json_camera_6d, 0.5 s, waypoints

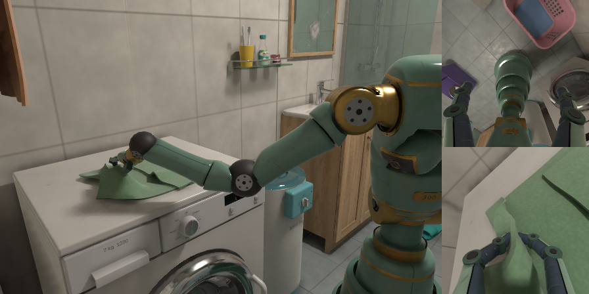R -284 54 852, -59 34 74, 81 32 50, 0, tips 0 -6 94, 0 4 94. L 421 62 360, 4 95 30, -100 1 8, 83, tips 0 50 96, 0 -49 97. Camera 1204, -3 -95 -30
{"right": {"position": [-0.284, 0.054, 0.852], "rotation": [0.070, -0.886, 0.459, 0.808, 0.321, 0.495], "gripper": 0.000, "thumb": [0.000, -0.006, 0.094], "index": [0.000, 0.004, 0.094]}, "left": {"position": [0.421, 0.062, 0.360], "rotation": [-0.071, 0.305, -0.950, -0.997, 0.012, 0.078], "gripper": 0.083, "thumb": [0.000, 0.050, 0.096], "index": [0.000, -0.049, 0.097]}}

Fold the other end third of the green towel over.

{"right": {"position": [-0.254, 0.044, 0.880], "rotation": [0.137, -0.844, 0.518, 0.740, 0.435, 0.513], "gripper": 0.000, "thumb": [0.000, 0.016, 0.078], "index": [0.000, -0.026, 0.067]}, "left": {"position": [0.421, 0.062, 0.360], "rotation": [-0.071, 0.304, -0.950, -0.997, 0.011, 0.078], "gripper": 0.083, "thumb": [0.000, 0.050, 0.096], "index": [0.000, -0.049, 0.097]}}
